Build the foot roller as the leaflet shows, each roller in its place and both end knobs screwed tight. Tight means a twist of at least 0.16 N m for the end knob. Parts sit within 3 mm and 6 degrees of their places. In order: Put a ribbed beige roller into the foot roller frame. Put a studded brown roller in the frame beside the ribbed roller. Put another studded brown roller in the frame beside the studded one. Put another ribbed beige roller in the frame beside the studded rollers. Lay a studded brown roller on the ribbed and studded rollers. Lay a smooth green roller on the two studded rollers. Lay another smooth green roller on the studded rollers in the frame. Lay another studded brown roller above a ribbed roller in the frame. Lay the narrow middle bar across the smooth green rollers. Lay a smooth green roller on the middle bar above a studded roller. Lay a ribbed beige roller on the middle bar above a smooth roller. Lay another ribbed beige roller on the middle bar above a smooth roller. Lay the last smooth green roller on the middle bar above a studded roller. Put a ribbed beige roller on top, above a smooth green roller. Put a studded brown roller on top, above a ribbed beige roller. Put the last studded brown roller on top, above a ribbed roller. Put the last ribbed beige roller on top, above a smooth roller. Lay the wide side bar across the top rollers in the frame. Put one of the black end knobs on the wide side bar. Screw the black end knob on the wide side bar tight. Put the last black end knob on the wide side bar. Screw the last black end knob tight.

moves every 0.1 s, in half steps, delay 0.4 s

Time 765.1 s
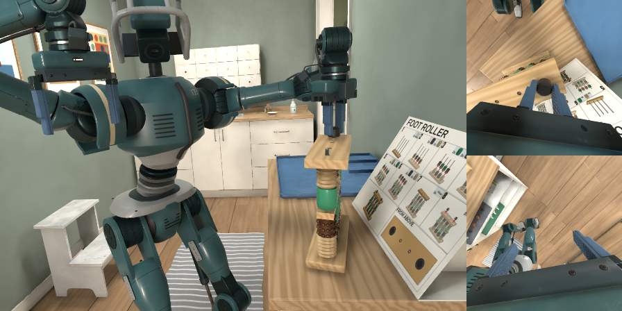C515 R430520390500600498434499425110e358484396 L558541443500600501584500555029e558514512

hold
hold
hold
hold
hold
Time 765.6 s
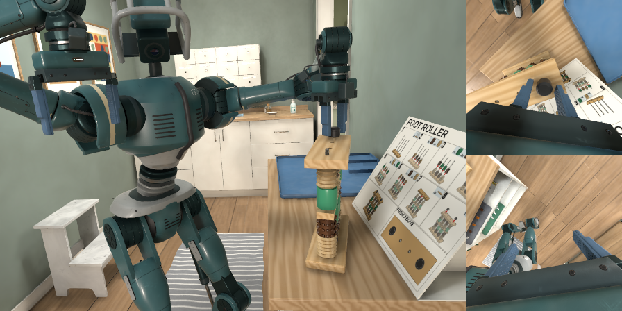C515 R430520390500600498434499425110e358484396 L558541443500600501584500555045e558514512

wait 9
L500500500500490500500
L500500500500466500500
L500500500500446500500
L500500500500436500500
L499500502500436500500
L499500502500438500500
L500500500500436500500
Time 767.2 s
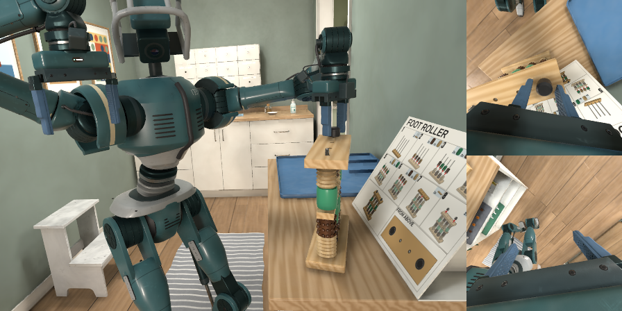C515 R430520390500600498434499425110e358484396 L558541443500600501574500567045e558514512

L500500500500436500500
L500500500500436500500
L500500500500436500500
L500500500499436502500
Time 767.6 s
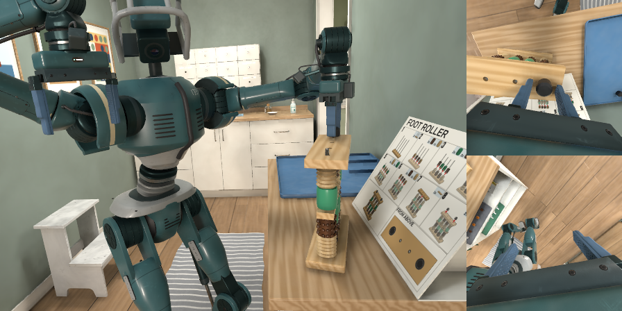C515 R430520390500600498434499425110e358484396 L558541443500600501536499593045e558514513

L500500500499436502500
L500500500500436500500
L498500499500436500500
L498500499500438500500
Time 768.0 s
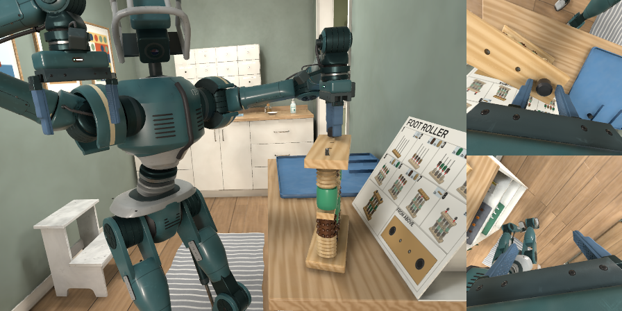C515 R430520390500600498434499425110e358484396 L558541442499600500490499599045e558514513

L500500500500436500500
L500500500500436500500
L500500500500436500500
L500500500500436500500
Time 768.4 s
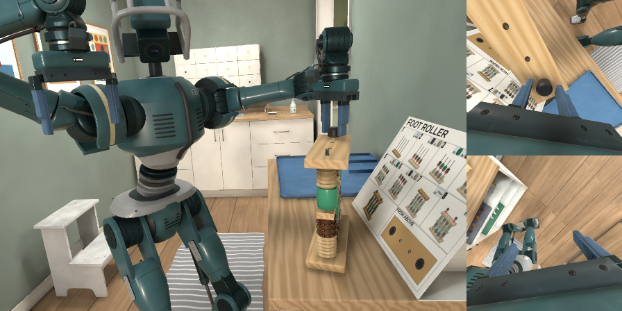C515 R430520390500600498434499425110e358484396 L558541442499600500447500585045e558514513

L502500501500436500500
L502500501500436500500
L500500500500436500500
L500500500500436500500
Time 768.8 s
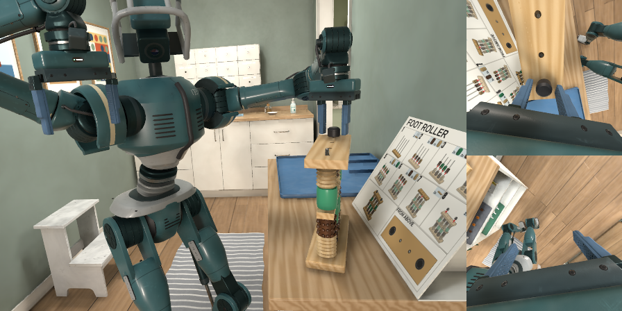C515 R430520390500600498434499425110e358484396 L559541442499600499414500551045e558513513

L500500500500436500500
L500500500500436500500
L500500500500436500500
L500500500500436500500
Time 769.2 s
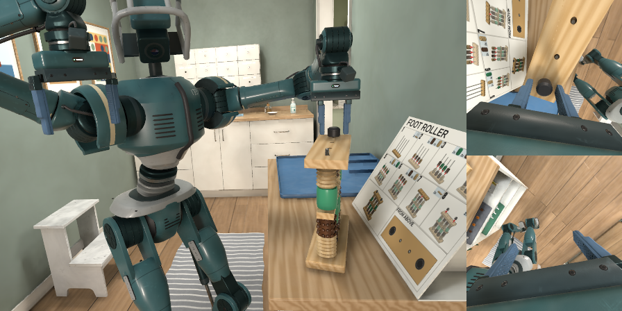C515 R430520390500600498434499425110e358484396 L559541442499600499401499513045e558513513

L500500500500446500500
L500500500500470500500
hold
hold
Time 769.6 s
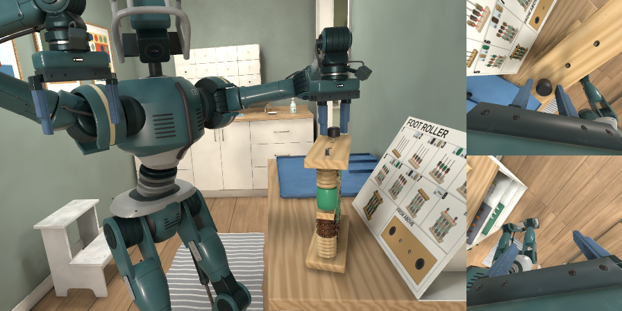C515 R430520390500600498434499425110e358484396 L560541442500600499407499462045e558513514

L500500500500500500500
hold
hold
hold
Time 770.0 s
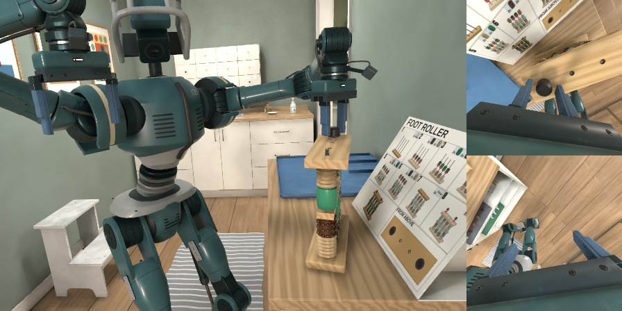C515 R430520390500600498434499425110e358484396 L560541443500600499417499445045e558513514

L500500500500500500496
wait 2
L500500500500500500496
hold
L500500500500500500496
hold
L500500500500500500496
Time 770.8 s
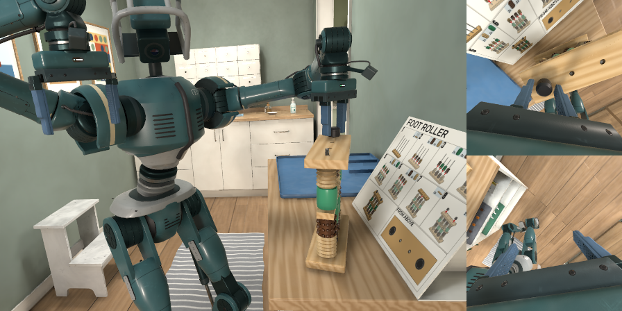C515 R430520390500600498434499425110e358484396 L560541443500600499417499445038e558513514

hold
L500500500500500500496
hold
hold
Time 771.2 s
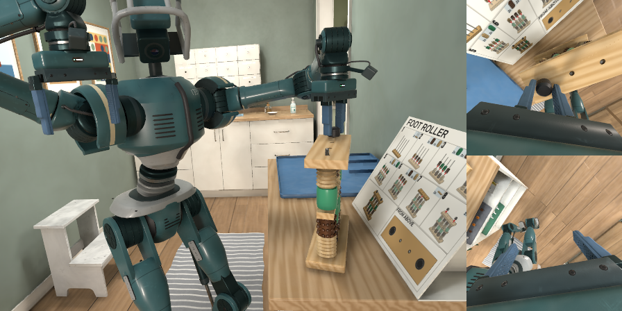C515 R430520390500600498434499425110e358484396 L560541443500600499417499445030e558513514

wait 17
L500500500500512500500
L500500500500544500500
L500500500500570500500
L500500500500582500500
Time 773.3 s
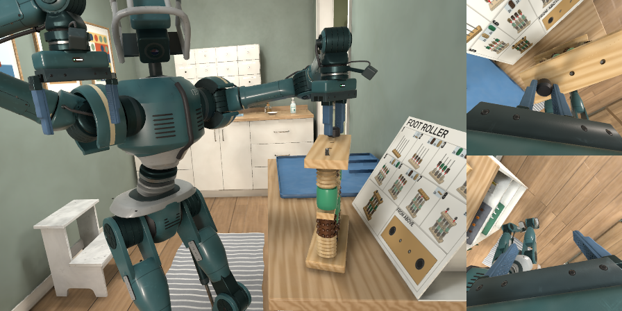C515 R430520390500600498434499425110e358484396 L560541443500600499417499445029e558513514

L500500500500582500500
L500500500500582500500
L500500500500584500500
L500500500500582500500
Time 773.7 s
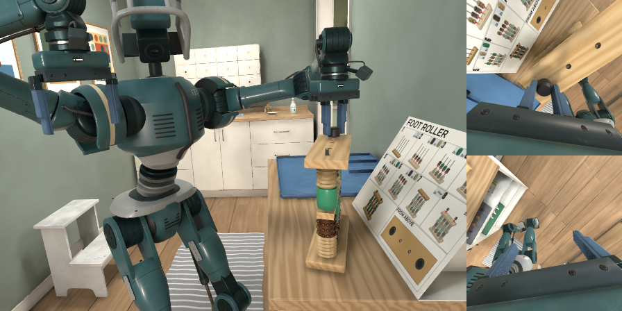C515 R430520390500600498434499425110e358484396 L559541442500600499401499484029e558513513

L500500500500582500500
L500500500500584500500
L500500500500584500500
L500500500500582500500
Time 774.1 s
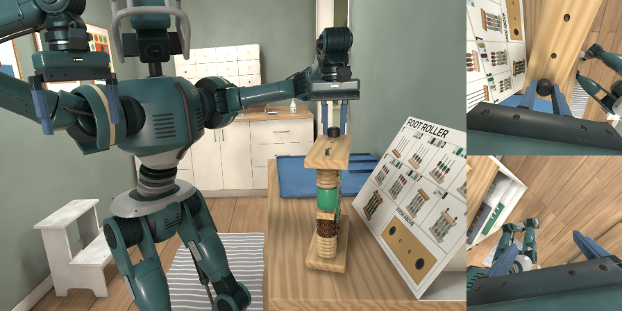C515 R430520390500600498434499425110e358484396 L559541442499600499409499542029e558514513

L500500500500582500500
L500500500500584500500
L500500500500584500500
L500500500500582500500
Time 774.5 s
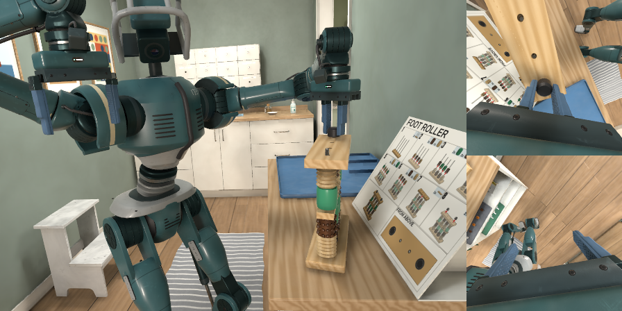C515 R430520390500600498434499425110e358484396 L559541442499600500449499586029e558514513

L500500500500582500500
L500500500498582499500
L500500500498582499500
L500500500500584500500
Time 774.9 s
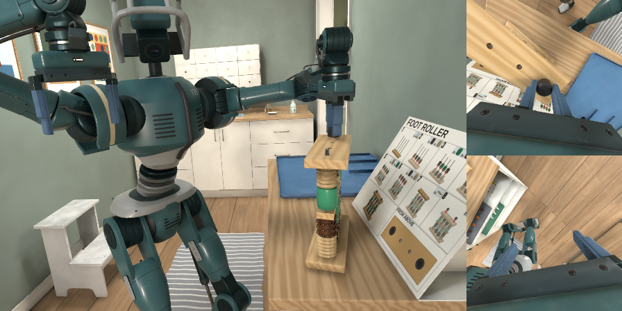C515 R430520390500600498434499425110e358484396 L558541442499600501507499600029e558515512

L500500500500584500500
L500500500500570500500
L500500500500540500500
hold
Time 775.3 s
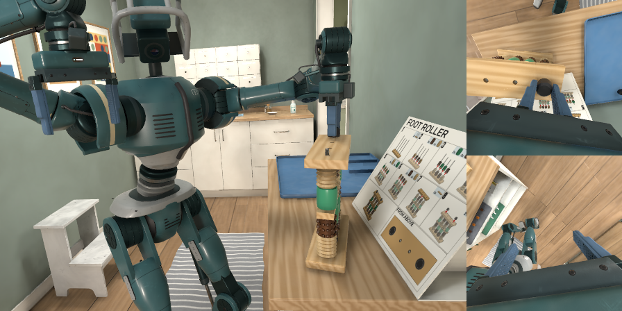C515 R430520390500600498434499425110e358484396 L558541443500600501562500579029e558515512

hold
L500500500500500500516
hold
hold
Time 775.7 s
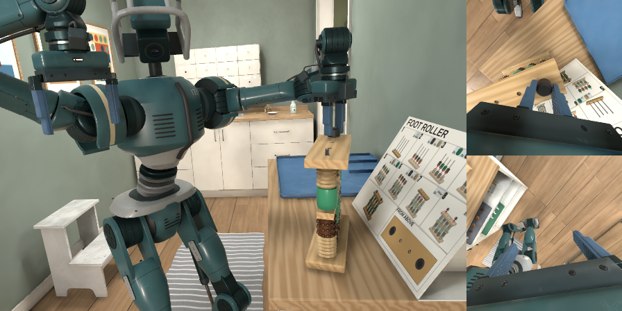C515 R430520390500600498434499425110e358484396 L558541443500600501584500555029e558515512

hold
hold
hold
hold
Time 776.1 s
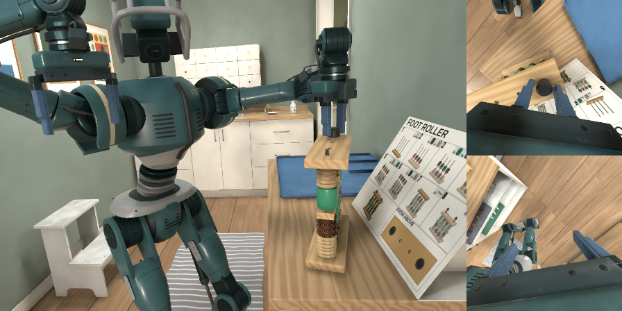C515 R430520390500600498434499425110e358484396 L558541443500600501584500555045e558515512

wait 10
L500500500500490500500
L500500500500466500500
L500500500500446500500
L500500500500438500500
L500500500500436500500
L500500500500436500500
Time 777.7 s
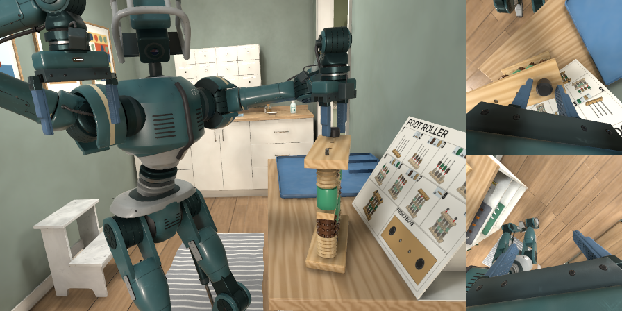C515 R430520390500600498434499425110e358484396 L558541443500600501578499563045e558515512

L500500500500436500500
L500500500500436500500
L500500500500436500500
L500500500500436500500
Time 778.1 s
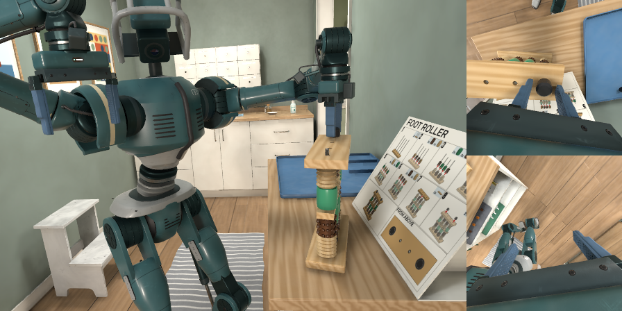C515 R430520390500600498434499425110e358484396 L558541443500600501541499591045e558515512

L500500500500436500500
L498500499499436502500
L500500500499436502500
L500500500500436500500
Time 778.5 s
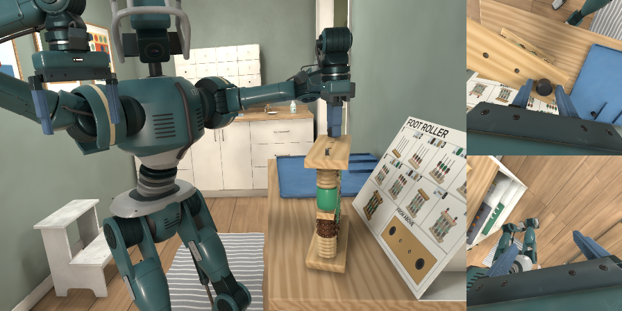C515 R430520390500600498434499425110e358484396 L558541442499600501496499600045e558515512

L500500500500436500500
L500500500500436500500
L500500500500436500500
L500500500500436500500
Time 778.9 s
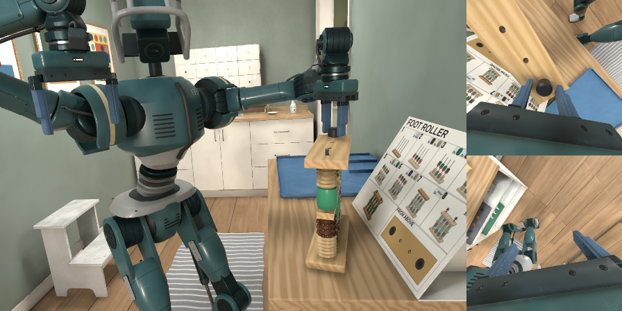C515 R430520390500600498434499425110e358484396 L559541442499600500452499587045e558515512

L500500500500436500500
L500500500500436500500
L500500500500438500500
L500500500500436500500
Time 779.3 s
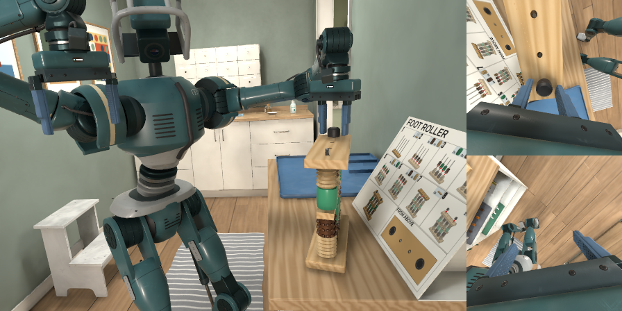C515 R430520390500600498434499425110e358484396 L559541442499600499417499556045e558515513

L502500501500436500500
L502500501500436500500
L500500500500436500500
L498500499500436500500
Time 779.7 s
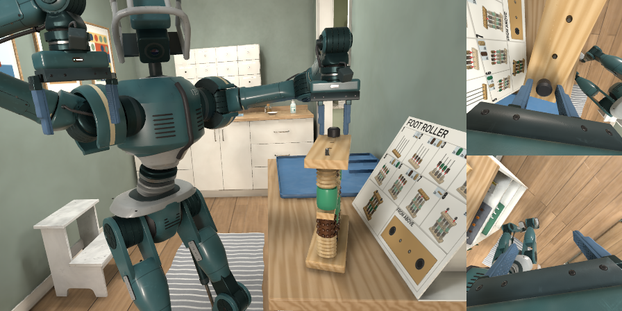C515 R430520390500600498434499425110e358484396 L559541442499600499401499513045e558515513

L500500500500436500500
L500500500500446500500
L500500500500468500500
hold
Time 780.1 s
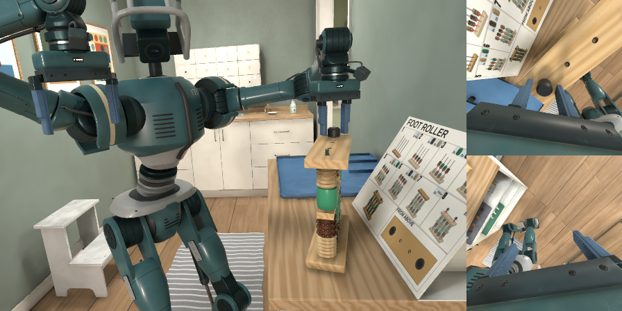C515 R430520390500600498434499425110e358484396 L560541442500600498405499468045e558514513

hold
hold
hold
hold
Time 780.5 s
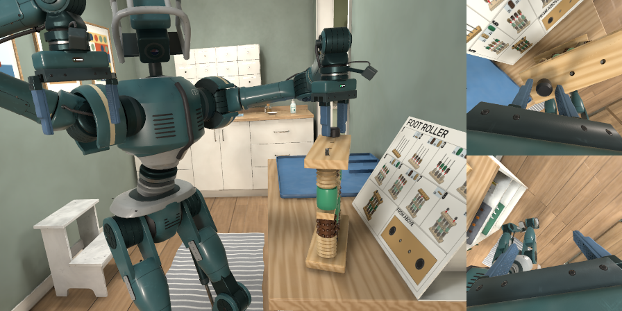C515 R430520390500600498434499425110e358484396 L560541443500600498417499444045e558514513

hold
L500500500500500500496
hold
L500500500500500500496
hold
L500500500500500500496
hold
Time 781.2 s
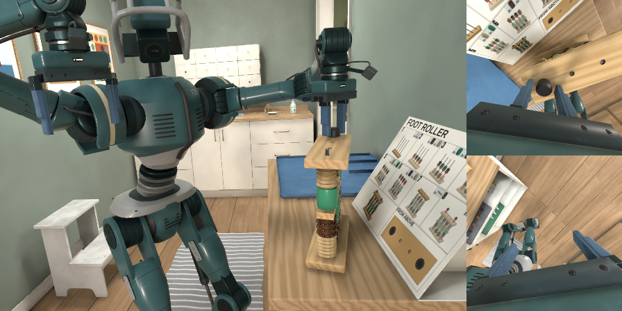C515 R430520390500600498434499425110e358484396 L560541443500600498417499445041e558514513

L500500500500500500496
hold
L500500500500500500496
hold
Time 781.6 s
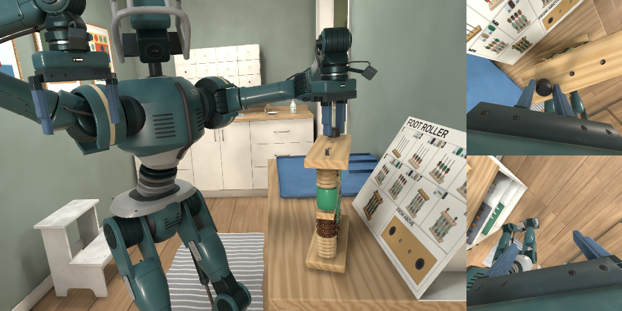C515 R430520390500600498434499425110e358484396 L560541443500600498417499445035e558514513

hold
hold
L500500500500500500496
hold
